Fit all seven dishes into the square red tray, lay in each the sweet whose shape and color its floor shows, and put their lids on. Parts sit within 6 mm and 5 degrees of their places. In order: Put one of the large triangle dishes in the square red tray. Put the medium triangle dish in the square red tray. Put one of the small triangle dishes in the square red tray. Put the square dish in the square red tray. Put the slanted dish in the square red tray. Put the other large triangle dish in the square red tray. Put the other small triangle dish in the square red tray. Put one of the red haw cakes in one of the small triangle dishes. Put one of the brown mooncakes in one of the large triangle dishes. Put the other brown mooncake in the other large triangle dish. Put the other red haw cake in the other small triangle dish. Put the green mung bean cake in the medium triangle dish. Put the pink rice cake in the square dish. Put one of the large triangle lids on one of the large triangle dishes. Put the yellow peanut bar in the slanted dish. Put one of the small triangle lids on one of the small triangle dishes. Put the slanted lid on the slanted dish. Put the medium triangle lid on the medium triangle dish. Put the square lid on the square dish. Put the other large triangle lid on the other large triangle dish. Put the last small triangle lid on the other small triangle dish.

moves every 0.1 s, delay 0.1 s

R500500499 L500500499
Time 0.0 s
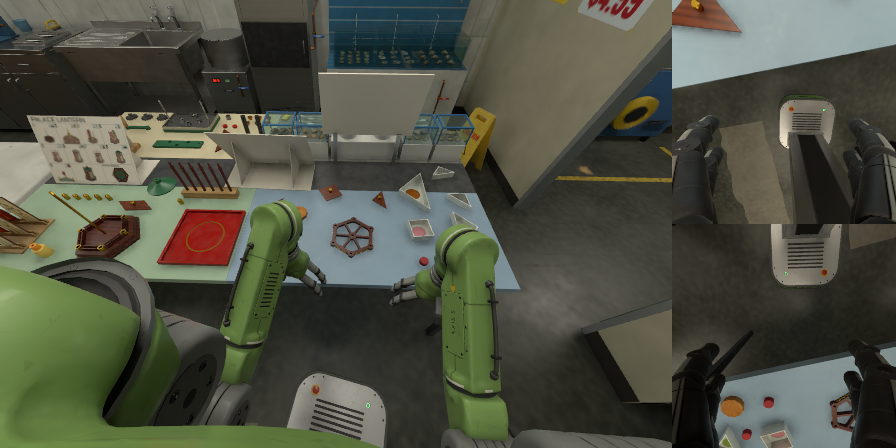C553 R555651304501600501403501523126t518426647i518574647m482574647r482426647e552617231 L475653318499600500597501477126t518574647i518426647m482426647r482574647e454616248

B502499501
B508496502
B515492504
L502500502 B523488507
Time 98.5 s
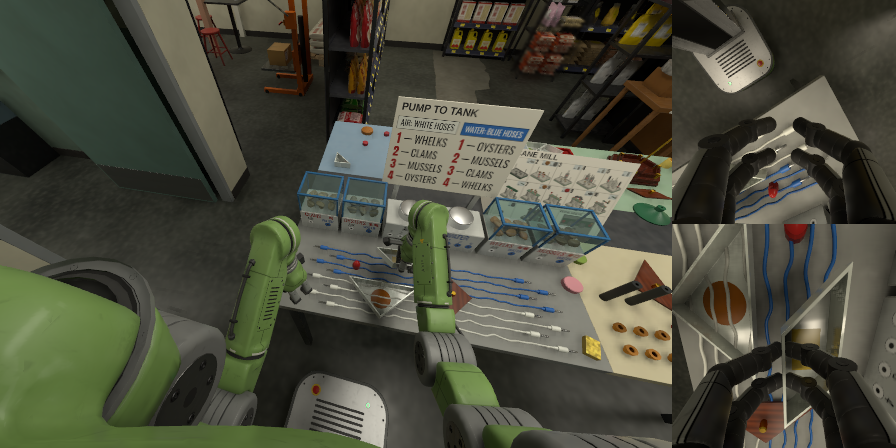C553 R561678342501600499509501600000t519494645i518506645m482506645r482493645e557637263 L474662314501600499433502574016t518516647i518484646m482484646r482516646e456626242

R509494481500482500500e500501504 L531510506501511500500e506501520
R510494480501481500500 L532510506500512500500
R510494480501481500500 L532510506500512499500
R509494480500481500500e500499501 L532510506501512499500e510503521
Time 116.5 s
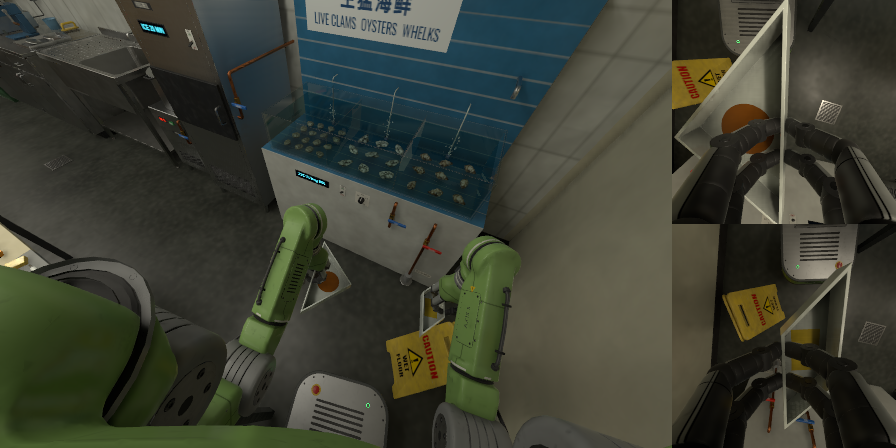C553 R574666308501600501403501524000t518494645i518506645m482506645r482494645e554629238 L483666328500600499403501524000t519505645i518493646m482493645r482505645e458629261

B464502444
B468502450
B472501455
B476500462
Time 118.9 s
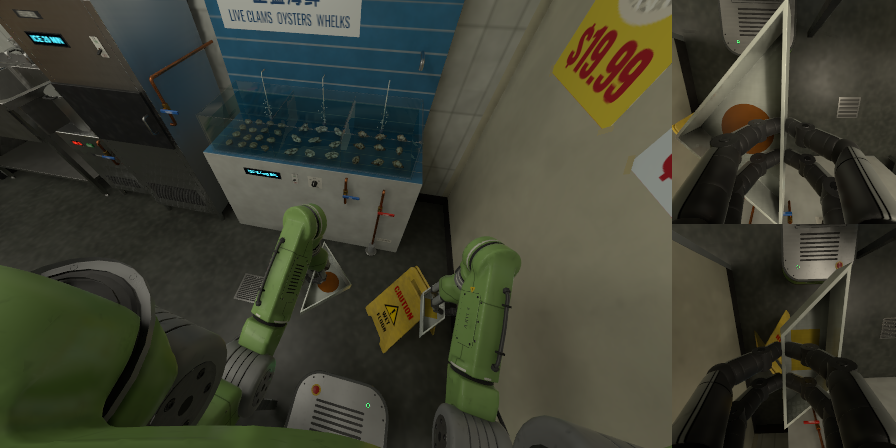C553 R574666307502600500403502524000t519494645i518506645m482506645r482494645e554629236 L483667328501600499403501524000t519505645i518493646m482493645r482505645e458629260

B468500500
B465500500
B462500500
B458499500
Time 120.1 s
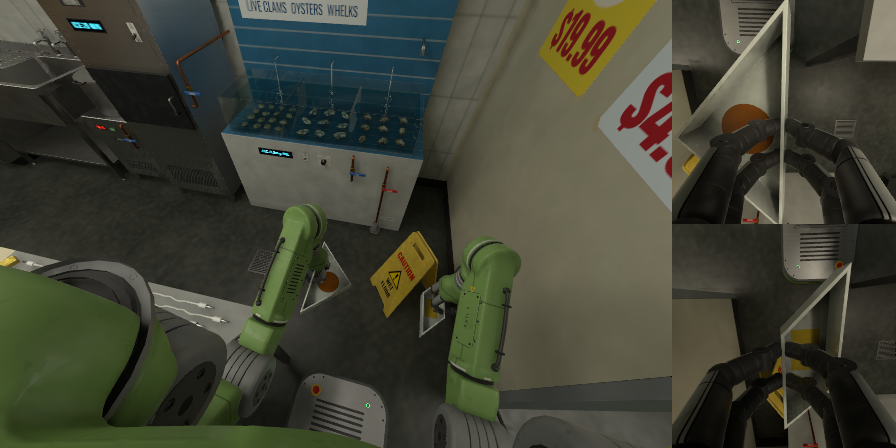C553 R574666307502600500403502524000t518493645i518506645m482506645r482494645e554629236 L483667328501600499403501524000t519505645i518493646m482493645r482505645e458629260

B436499500
B434499500
B432499500
B431500501
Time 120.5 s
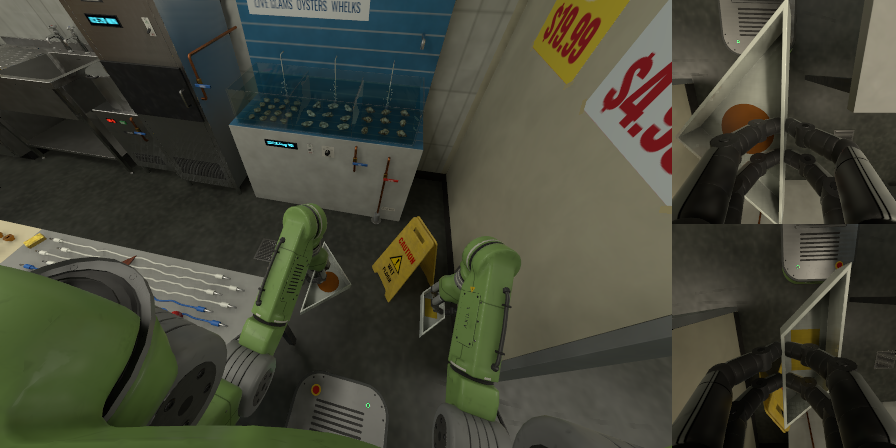C553 R574666307502600500403501524000t518493645i518506645m482506645r482494645e554629236 L483667328501600499403501524000t519505645i518493646m482493645r482505645e458629260

B429499501
B428499500
B426499500
B425500500
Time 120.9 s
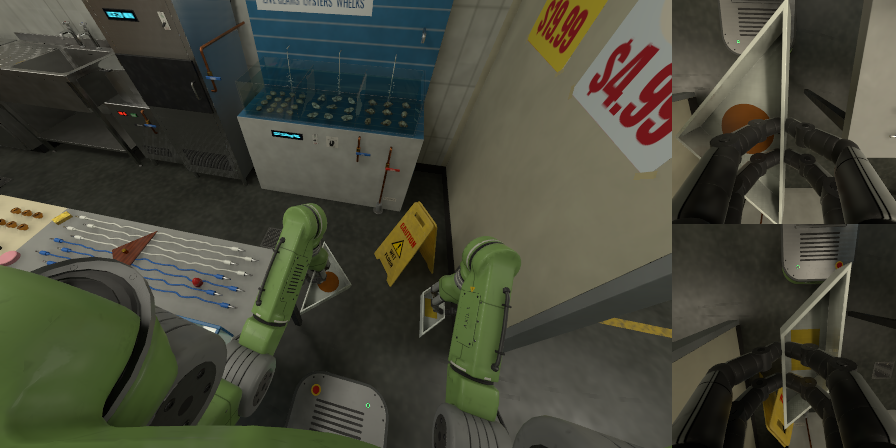C553 R574666307502600500403502524000t518493645i518506645m482506645r482494645e554629236 L483667328501600499403501524000t519505645i518493646m482493645r482505645e458629260

B424499500
B424499500
B423499500
Li500543463r500464475 B422499500
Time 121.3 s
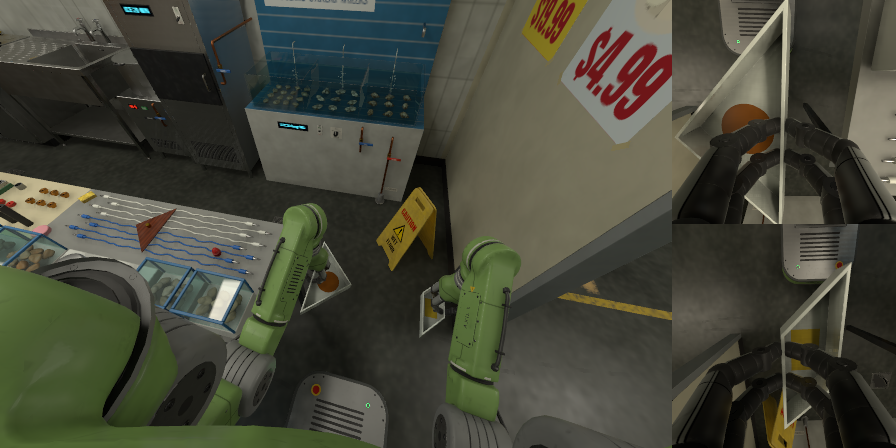C553 R574666307502600500403501524000t518493645i518506645m482506645r482494645e554629237 L483667328501600499403501524000t519505645i518493646m482493645r482505645e458629260

B422499501
B422499501
B422499500
B422499500
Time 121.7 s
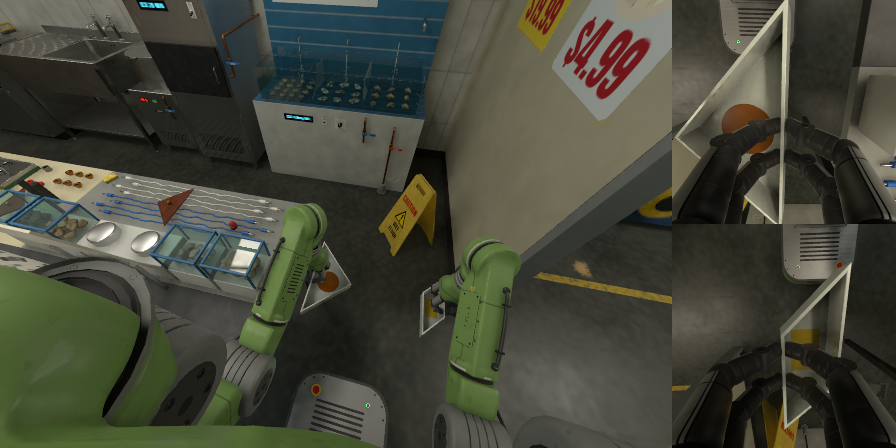C553 R574666308502600500403502524000t518493645i518506645m482506645r482494645e554629237 L483667328501600499403501524000t519505645i518493646m482493645r482506645e459629261

B422499500
B422499500
B423499500
B424500501
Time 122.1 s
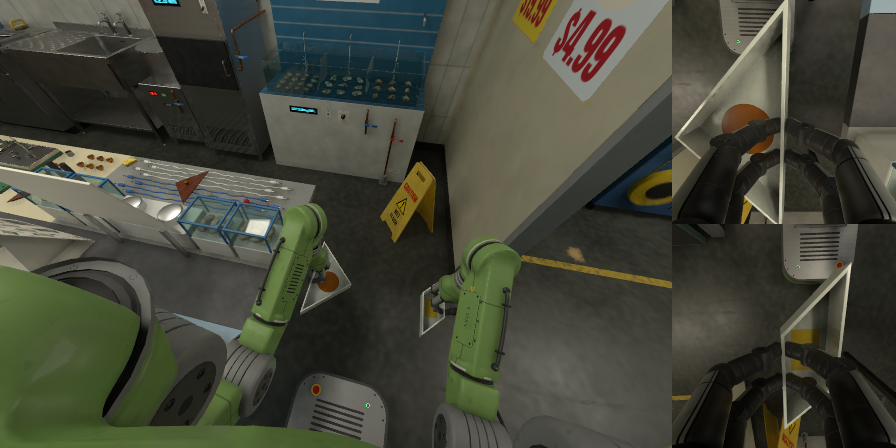C553 R574666308502600500403501524000t518493645i518506645m482506645r482494645e554629237 L483667328501600499403501524000t519505645i518493646m482493645r482506645e459629261

B425500501
B426499500
B427499500
B428499500
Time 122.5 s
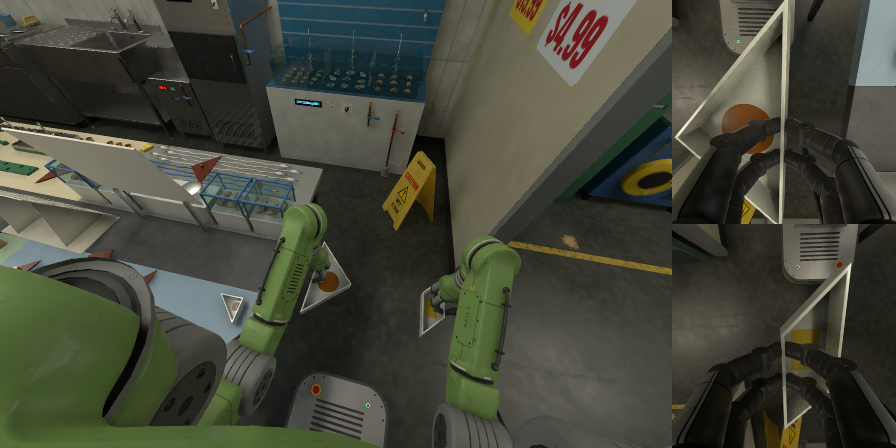C553 R575666308502600500403502524000t518493645i518506645m482506645r482494645e554629237 L483667328501600499403501524000t519505645i518493646m482493645r482506645e459629261

B429499500
B430499500
B433499500
B435499500
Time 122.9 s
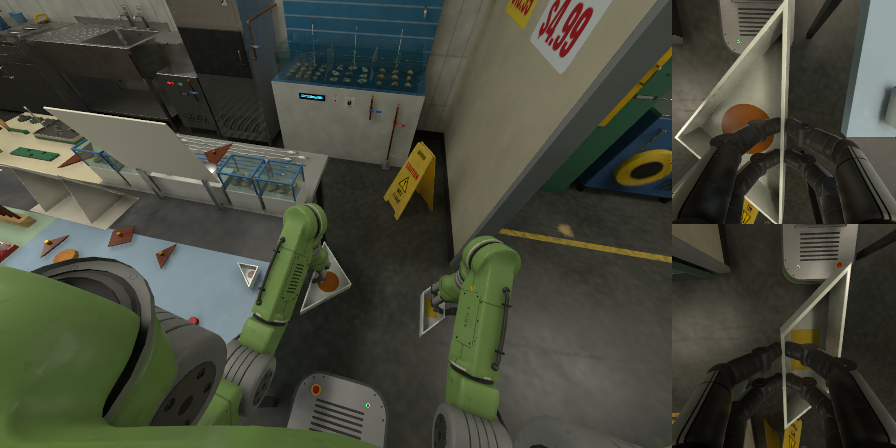C553 R574666308502600500403501524000t518493645i518506645m482506645r482494645e554629237 L483667328501600499403501524000t519505645i518493646m482493645r482506645e458629261

B437499500
B438500501
B441500501
B443500500
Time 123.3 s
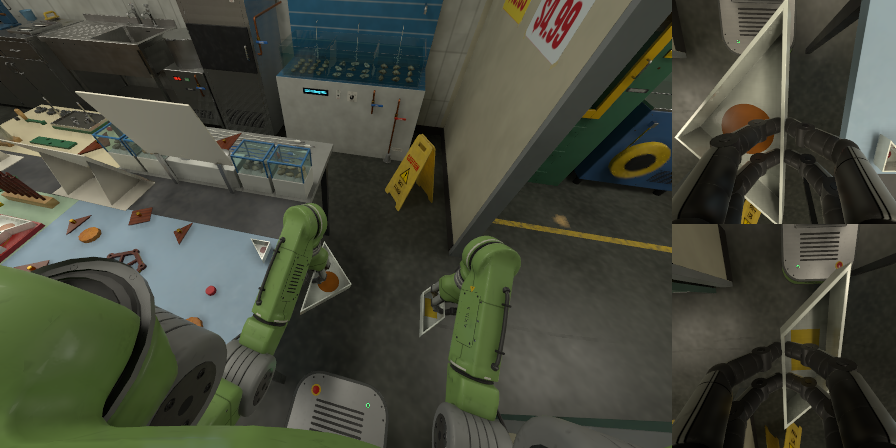C553 R574666308502600500403501524000t518493645i518506645m482506645r482494645e554629237 L483667328501600499403501524000t519505645i518493646m482493645r482506645e458629261

B446499500
B448499500
B451499500
B453500500
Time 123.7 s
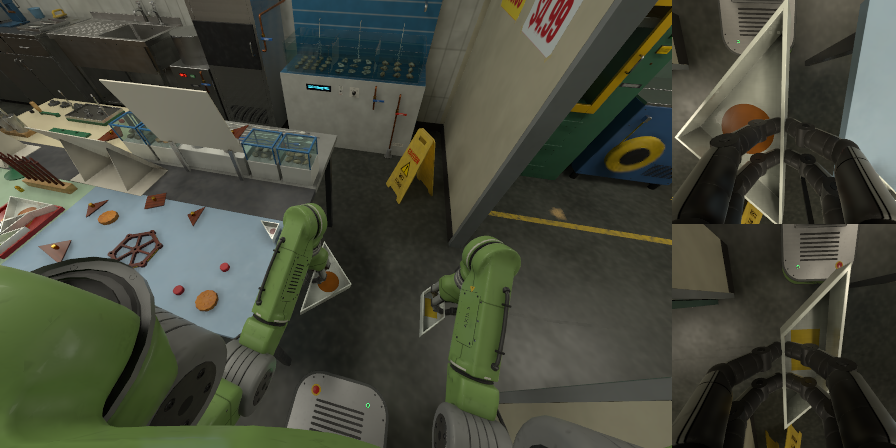C553 R575666308502600500403502524000t518493645i518506645m482506645r482494645e554629237 L483667328501600499403501524000t519505645i518493646m482493645r482506645e459629261

B457500500
B459499500
B462499500
B465500500
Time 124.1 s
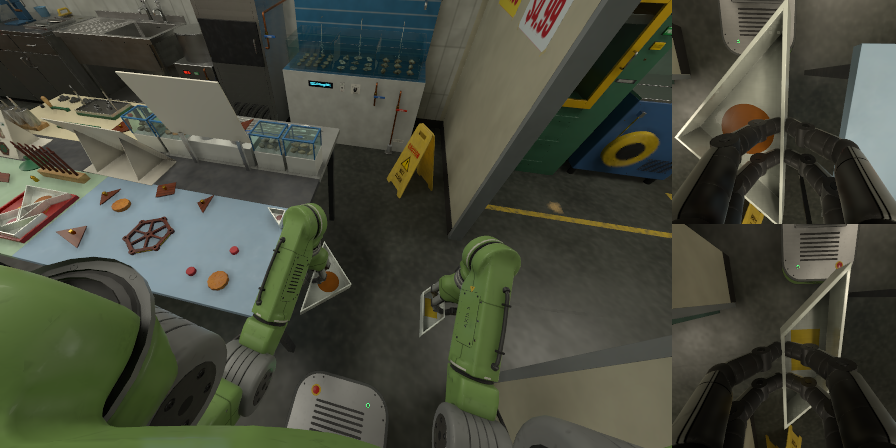C553 R575665308502600500403502524000t518493645i518506645m482506645r482494645e554629237 L483667328501600499403501524000t519505645i518493646m482493645r482506645e459629261

B469500500
B472499500
B475499500
B478500500
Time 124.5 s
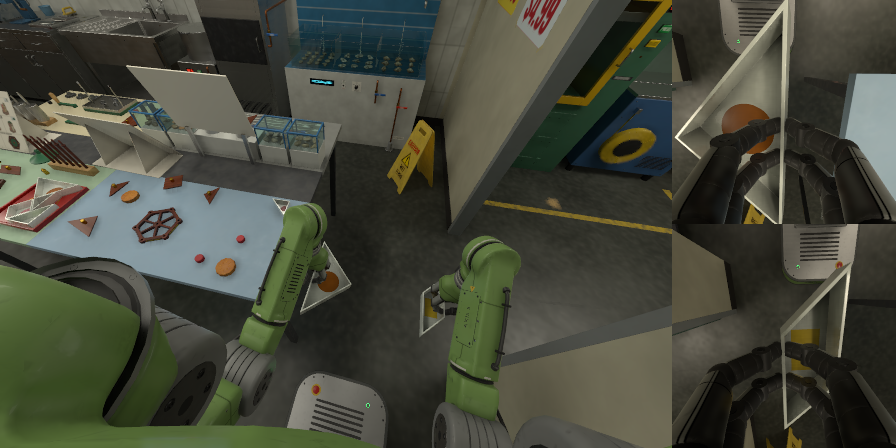C553 R575665308502600500403502524000t518493645i518506645m482506645r482494645e554629237 L483667328501600499403501524000t519505645i518493646m482493645r482506645e459629261

B481500500
B485500500
B489500500
B492500500
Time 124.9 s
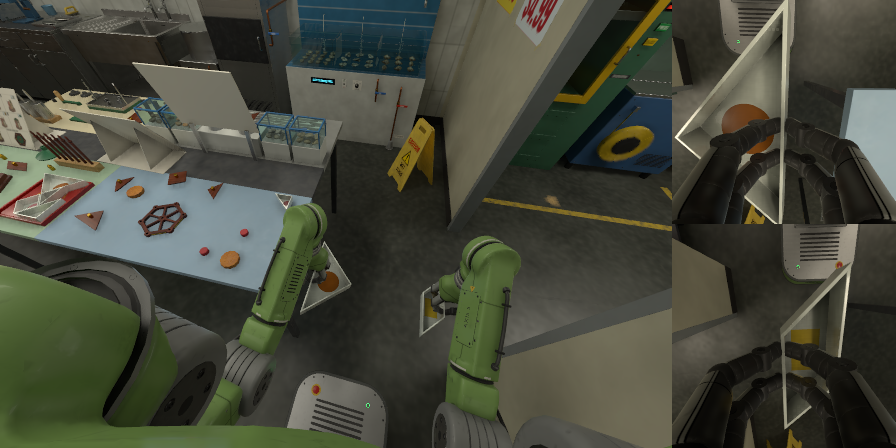C553 R575665308502600500403501524000t518493645i518506645m482506645r482494645e554629238 L483666328501600499403501524000t519505645i518493646m482493645r482506645e459629261

B495500500
hold
hold
hold
